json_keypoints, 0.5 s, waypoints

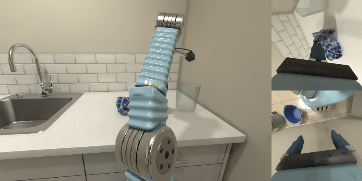R 313 -138 941, 0 0 -100, 0 100 0, 94. L 138 604 1116, 14 67 -73, -53 -57 -63, 2. Camera -21 94 1203, 9 95 -29, 100 -9 0
{"right": {"points": [313.2, -138.3, 1061.3, 313.0, -195.4, 941.3, 313.0, -81.4, 941.2]}, "left": {"points": [121.5, 523.4, 1203.6, 132.2, 597.2, 1108.9, 144.0, 610.0, 1123.0]}}

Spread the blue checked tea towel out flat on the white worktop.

{"right": {"points": [313.0, -138.5, 1061.2, 312.9, -195.5, 941.2, 312.9, -81.5, 941.2]}, "left": {"points": [126.6, 517.9, 1199.4, 137.7, 588.6, 1102.5, 147.5, 602.0, 1115.7]}}
